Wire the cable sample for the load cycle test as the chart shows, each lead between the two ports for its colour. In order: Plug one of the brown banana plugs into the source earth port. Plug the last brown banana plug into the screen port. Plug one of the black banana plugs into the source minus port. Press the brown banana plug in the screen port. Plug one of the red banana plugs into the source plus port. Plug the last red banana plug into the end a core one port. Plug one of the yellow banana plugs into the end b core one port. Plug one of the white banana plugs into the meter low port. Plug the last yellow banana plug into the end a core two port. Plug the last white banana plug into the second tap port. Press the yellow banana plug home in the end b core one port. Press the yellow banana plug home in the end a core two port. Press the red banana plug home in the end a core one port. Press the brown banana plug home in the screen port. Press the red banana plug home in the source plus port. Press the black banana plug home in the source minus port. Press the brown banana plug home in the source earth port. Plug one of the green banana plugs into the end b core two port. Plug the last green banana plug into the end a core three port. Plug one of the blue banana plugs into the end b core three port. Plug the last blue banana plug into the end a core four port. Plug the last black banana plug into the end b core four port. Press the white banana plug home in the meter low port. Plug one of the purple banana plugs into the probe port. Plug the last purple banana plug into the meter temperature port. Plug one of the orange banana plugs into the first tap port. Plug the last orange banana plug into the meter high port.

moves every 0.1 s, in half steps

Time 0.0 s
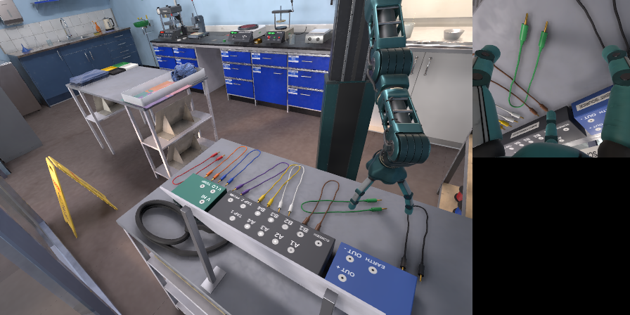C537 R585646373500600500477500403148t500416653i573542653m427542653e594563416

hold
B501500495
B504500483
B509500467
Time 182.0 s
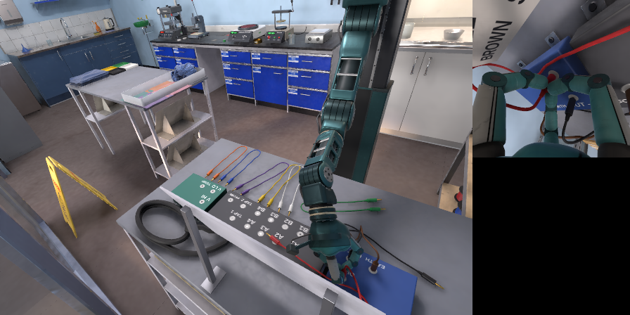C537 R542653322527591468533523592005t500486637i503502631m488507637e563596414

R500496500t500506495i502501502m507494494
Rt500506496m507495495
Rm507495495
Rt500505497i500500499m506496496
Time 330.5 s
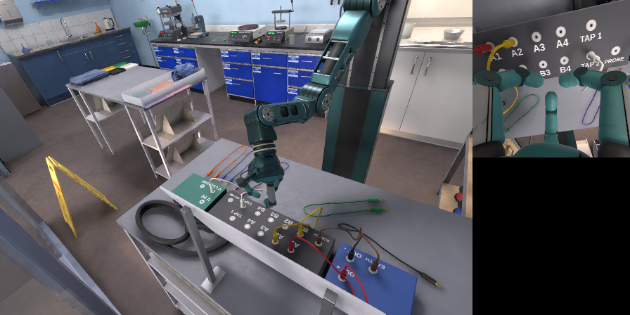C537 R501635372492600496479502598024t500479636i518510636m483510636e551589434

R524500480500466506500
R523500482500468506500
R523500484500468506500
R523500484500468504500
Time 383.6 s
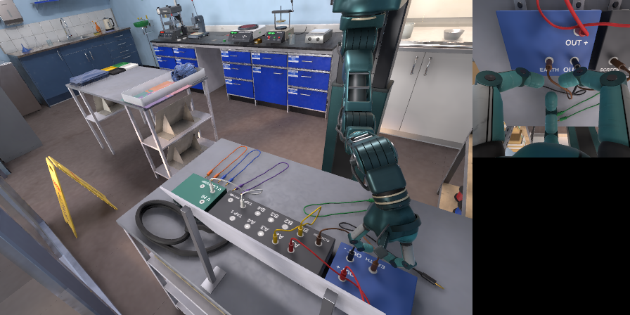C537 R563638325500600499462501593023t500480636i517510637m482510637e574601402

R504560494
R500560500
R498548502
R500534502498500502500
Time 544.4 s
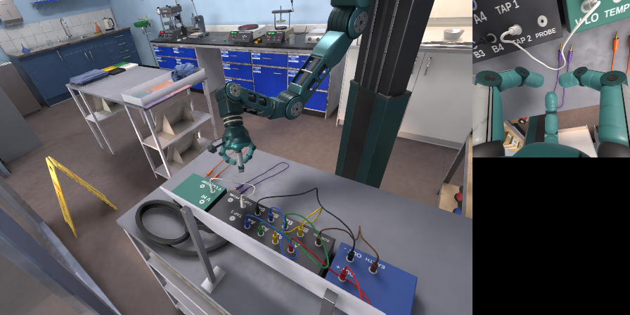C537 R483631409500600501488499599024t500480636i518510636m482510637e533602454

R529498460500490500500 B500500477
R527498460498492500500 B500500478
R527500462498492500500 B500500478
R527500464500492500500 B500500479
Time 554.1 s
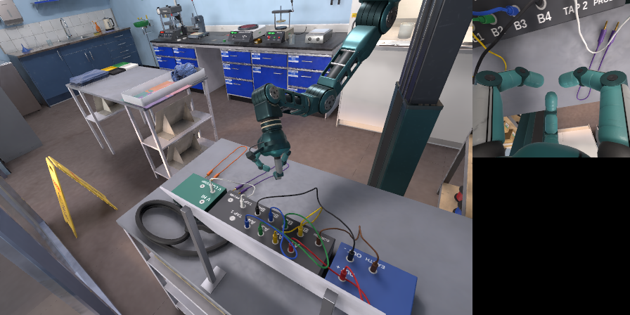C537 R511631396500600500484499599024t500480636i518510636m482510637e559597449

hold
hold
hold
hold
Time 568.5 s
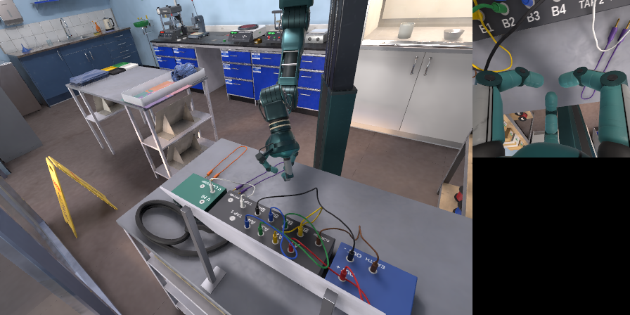C537 R517631393499600500480500598024t500480636i518510636m482510637e532601468

R456500521500510500500 B502500526
R456500519502510500500 B502500525
R456500519502510500500 B502500525
R456500521500510500500 B502500526
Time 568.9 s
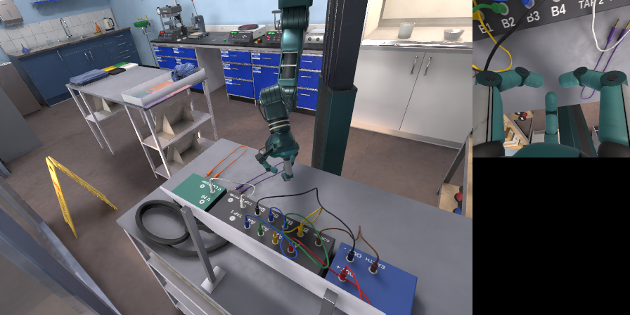C537 R517631393500600501480499598024t500480636i518510636m482510637e532602467

R458500521500510500500 B502500526
R458500521500510500500 B502500526
R456500521500510500500 B501500526
R456500519500510500500 B501500526
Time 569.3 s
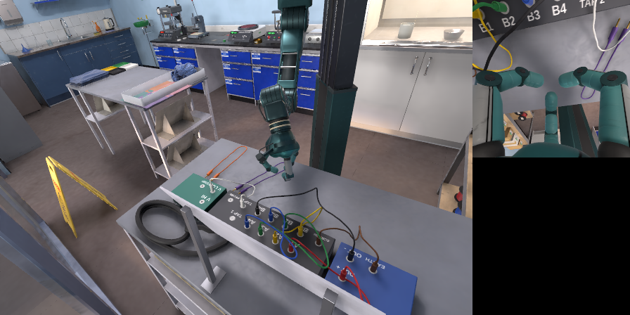C537 R517631394500600500480500598024t500480636i518510636m482510637e532603467

R456498519500510500500 B502500525
R456498521500510500500 B502500525
R454500520500510500500 B502500526
R456502521502510500500 B502500526
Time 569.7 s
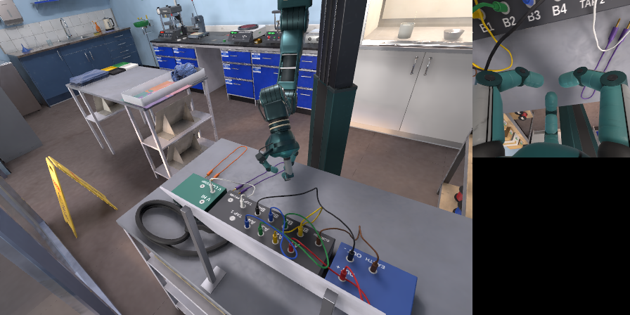C537 R517631393500600500480500598024t500480636i518510636m482510637e531604466

R458500519502510502500 B502500526
R458500519500510502500 B502500525
R458500521500510500500 B502500525
R456500521500510500500 B501500525
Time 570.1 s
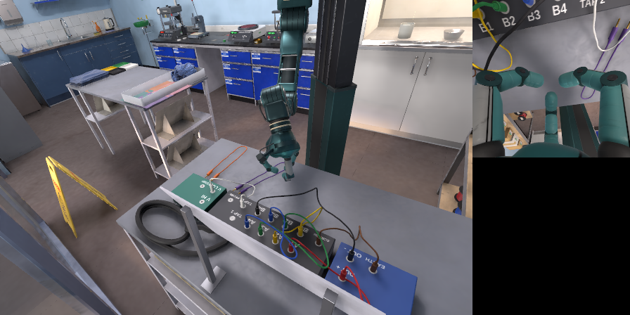C537 R517631393500600501480499598024t500480636i518510636m482510637e531606465

R456498519500510500500 B501500525
R458500519500510500500 B502500524
R458500519500510500500 B502500524
R456500519500510500500 B502500524
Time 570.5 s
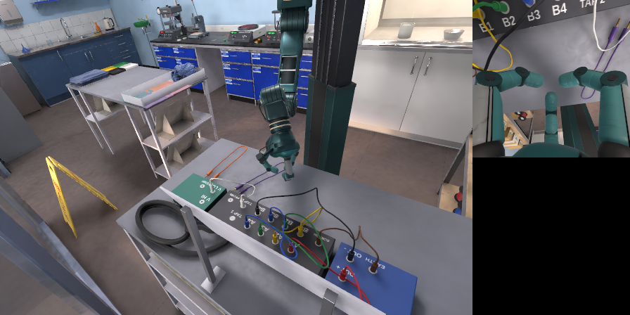C537 R517631393500600500480500598024t500480636i518510636m482510637e531607465

R458500519500510500500 B502500524
R460500519500510500500 B502500523
R460500519500508502500 B501500523
R460500519500508502500 B501500523
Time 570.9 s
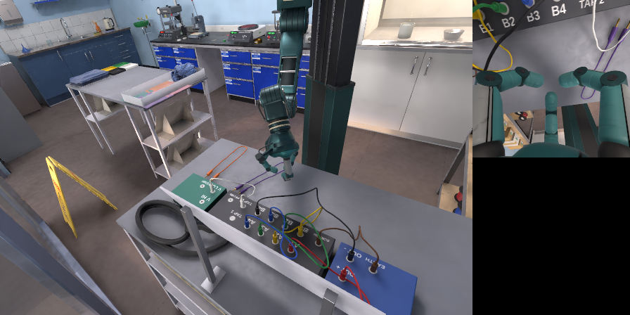C537 R517631394500600500480500598024t500480636i518510636m482510637e531608464

R463500517502510500500 B502500522
R461500517502510500500 B502500522
R461500517500508500500 B501500522
R463500517500508500500 B501500522
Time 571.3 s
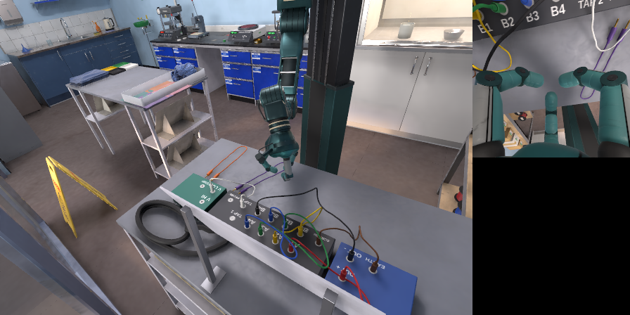C537 R517631394500600500480500598024t500480636i518510636m482510637e531608464

R465500517500508500500 B502500520
R465500517500508500500 B502500520
R463500517500508500500 B501500520
R465500515500508500500 B501500520
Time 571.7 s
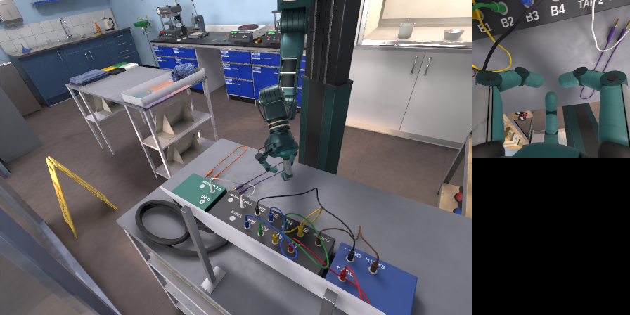C537 R517631394500600500480500598024t500480636i518510636m482510637e531609463

R467500515500508500500 B501500519
R467498515500508500500 B501500518
R467500515500508500500 B501500518
R469500514500508500500 B502500517
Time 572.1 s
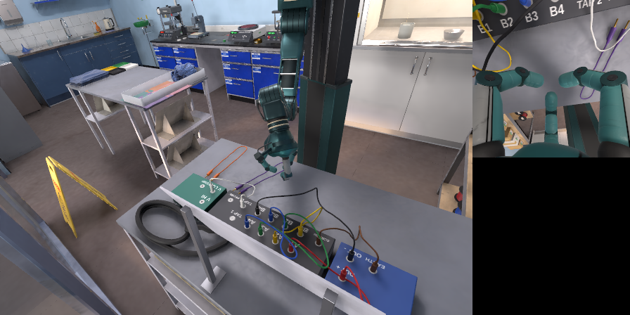C537 R516631394500600500480500598024t500480636i518510636m482510637e531610463

R471500514502508502500 B502500517
R469500512502508502500 B501500516
R471500512500506500500 B501500516
R473500514500506500500 B501500515
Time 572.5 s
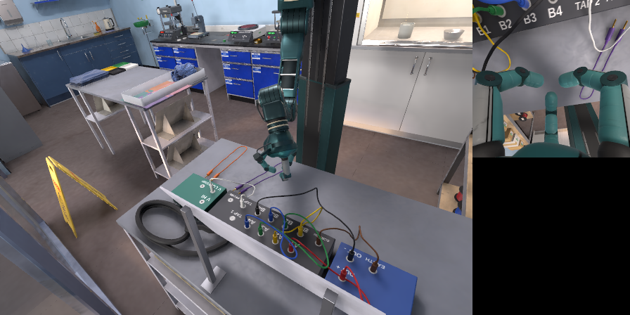C537 R516631394500600501481499598024t500480636i518510636m482510637e531610462

R473500514500506500500 B501500515
R473500512500506500500 B501500514
R475500510500506500500 B501500513
R477500510500506500500 B501500513
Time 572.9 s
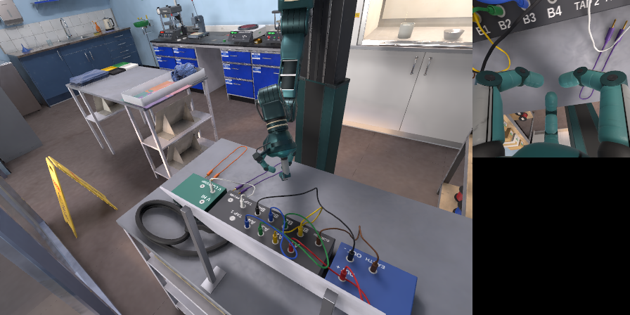C537 R515631394500600500481500598024t500480636i518510636m482510637e531611462

R477500510500506500500 B501500512
R477498510 B501500511
R479500510500504500500 B501500511
R481500509500504500500 B500500510
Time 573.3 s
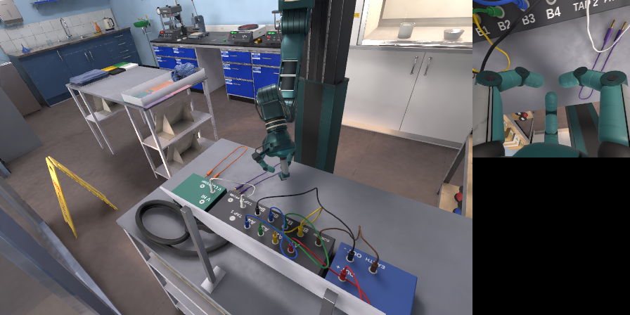C537 R515631394500600500481500598024t500480636i518510636m482510637e531611462

R481500509500504500500 B500500510
R483500509500504500500 B501500509
R485500507500504500500 B501500508
R483500507500504500500 B500500507
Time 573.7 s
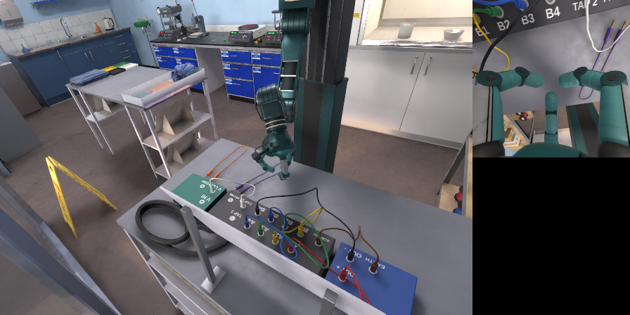C537 R515631395500600500481500598024t500480636i518510636m482510637e531611462

R483500507500504500500 B500500507
R487500507 B501500506
R490500505500502500500 B501500505
R490500503500504500500 B500500504
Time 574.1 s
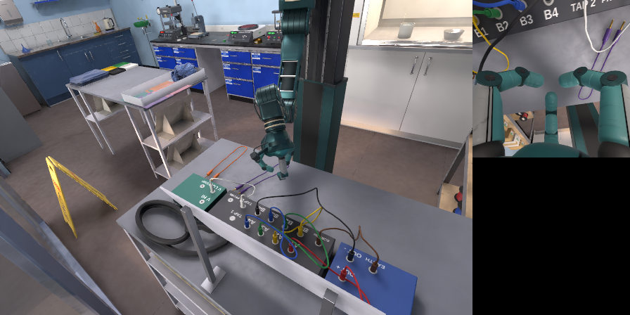C537 R514631395500600500482500598024t500480636i518510636m482510637e530612462

R490500503 B500500504
R492500503 B500500503
R496500504 B500500502
R496500504500502500500 B500500502
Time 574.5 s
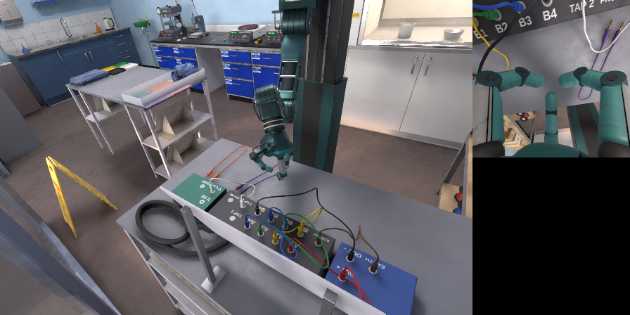C537 R513631395500600500482500598024t500480636i518510636m482510637e530612462

R494498502
hold
R496500502
hold
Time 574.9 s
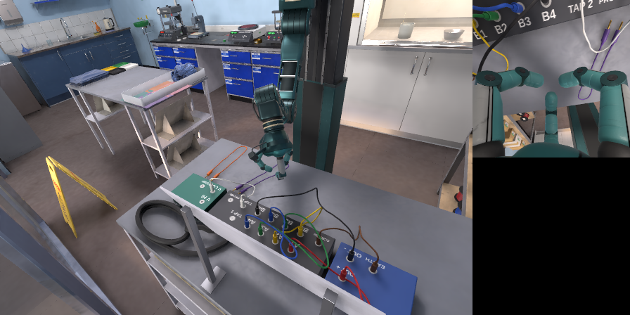C537 R513631395500600500483500599024t500480636i518510636m482510637e530612462

hold
hold
R486500503
R469500506500498500500
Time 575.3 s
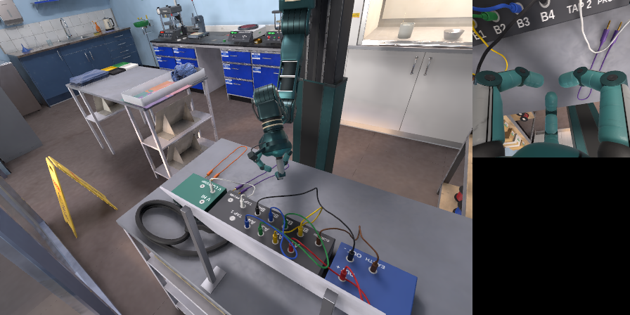C537 R511631396500600500483500599024t500480636i518510636m482510637e529612462

R451500510
R439500513500496500500
R435500515500496500500
R437500513498496498500
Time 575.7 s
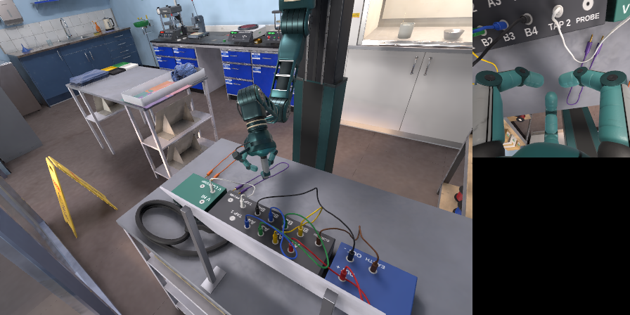C537 R499631398500600500480500598024t500480636i518510636m482510637e523610463

R435502513498494498500
R431502513500494500500
R431502511500494500500
R435504511500494500500
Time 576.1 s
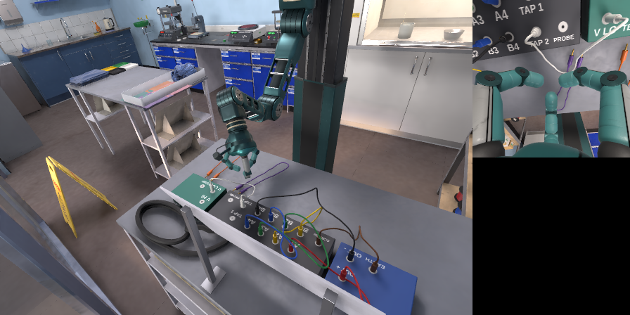C537 R485632401501600500476501597024t500480636i518510636m482510637e515607464

R439504511498494500500
R439506511498494500500
R439510511498492500500
R437514511500490500500
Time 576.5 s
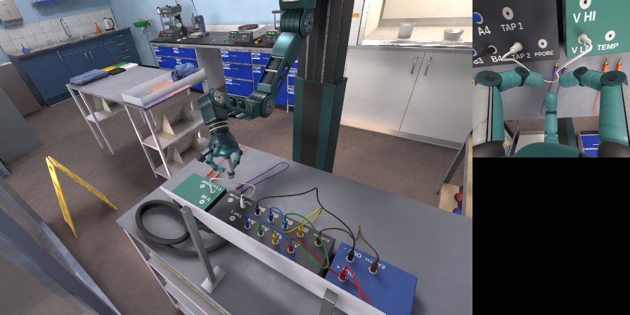C537 R472633404502600499471502596024t500480636i518510636m482510637e507602465

R437518511500488500500
R441524511498486500500
R449534510498486500500
R457544509498490500500
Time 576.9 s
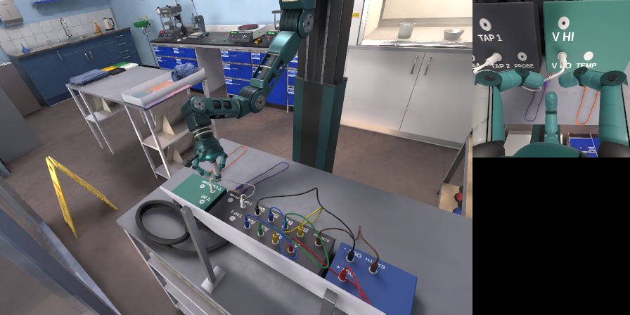C537 R459639406503600499462502592024t500480636i518510636m482510637e499596466

R469554506498494500500
R484560503
R494550502
R498536502
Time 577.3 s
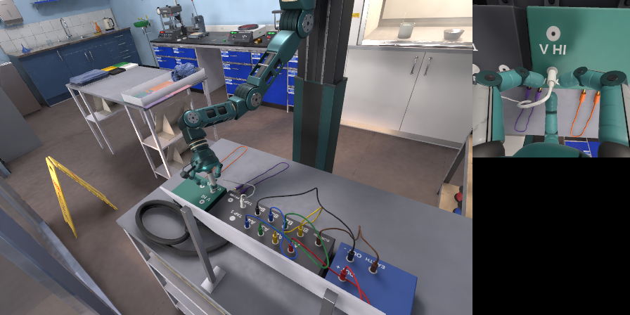C537 R455650407503600498459503591024t500480636i518510636m482510637e496594467

R500518500
hold
hold
hold
Rt500505500i496498500m505497500
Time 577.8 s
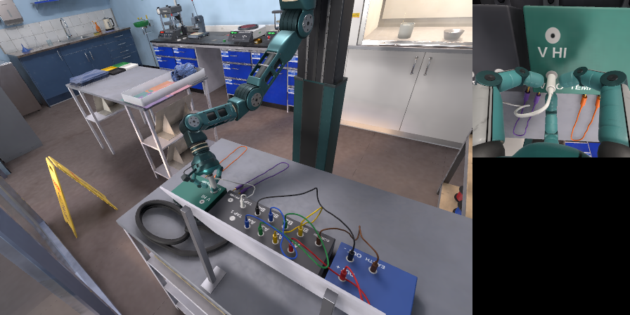C537 R455652407503600498460503591024t500480636i518510636m482510637e497595467

hold
Ri496498500m505497500
Rt500504500i496497500m505497500
Rt500504500i496498500m505497500
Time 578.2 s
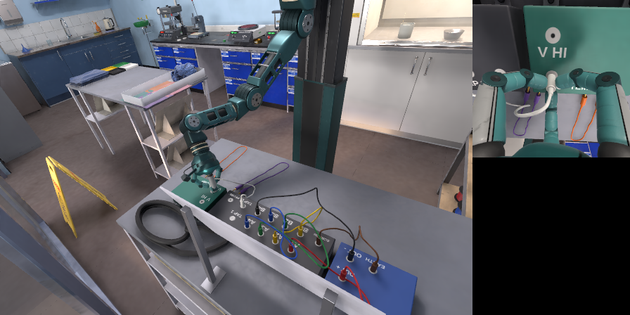C537 R455652407503600498460503591012t500486637i513507637m488507637e497595467

Rt500504500i496497500m505497500
R500500498t500499500i498499500m500500499
Rt500505496i493496494m508495493
Rt500510492i486492488m515491487
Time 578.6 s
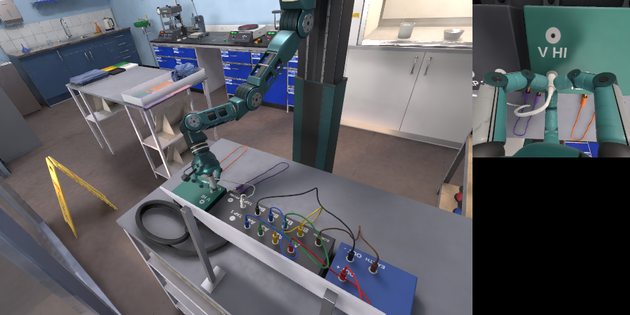C537 R455653407503600498460503591008t500487636i511506636m490506637e497595467

R500504500t500511492
R502506500
R502508500i485491488m516491487
R502512500t500512492i483490486m518490485
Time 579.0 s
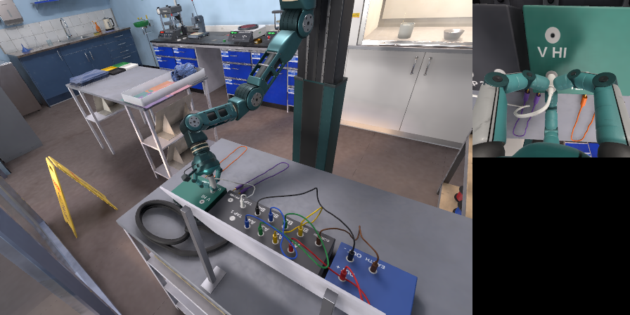C537 R455653407502600498460503591007t500488635i511506636m490506636e497595467

R502516500t500513491i482489484m519489483
R502518500t500513490
R502520500
R502524500
